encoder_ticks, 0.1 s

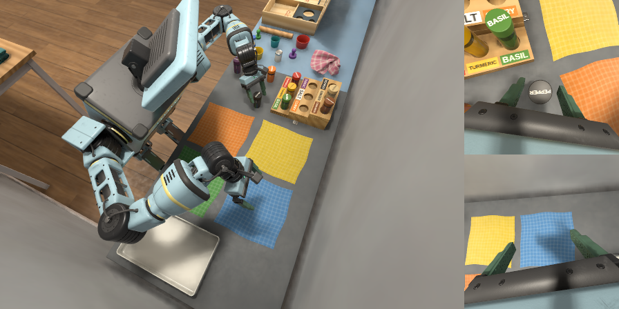R joints 136 32 -80 94 80 -86 47, 618 -122 223, 48 13 -87, 26 -97 0, 110. L joints -27 86 65 140 81 -69 25, 408 345 75, 43 -19 -88, -40 -92 0, 65. Torso joints 326. Base. Camera 692 -337 927, -25 37 -89, 87 49 -4
3593,2411,1138,3117,2963,1071,2587,110,1744,3025,2786,3645,2974,1258,2330,65,326,0,0,2048

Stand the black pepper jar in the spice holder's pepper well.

3593,2411,1138,3117,2963,1071,2587,110,1728,3022,2761,3647,2941,1284,2334,65,326,0,0,2048
